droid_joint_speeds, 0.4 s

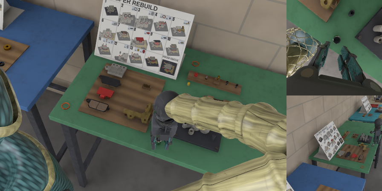R joints 152 40 22 138 111 49 34, 496 -234 65, 0 0 -100, 48 -88 0, 35. Torso joints 561. Base. Camera -6 -359 971, 57 24 -78, 46 -88 7

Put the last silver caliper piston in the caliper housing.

[-0.10, -0.06, 0.03, -0.06, -0.02, -0.05, 0.02, 0.68, 0.000, 0.000, 0.000, 0.000]
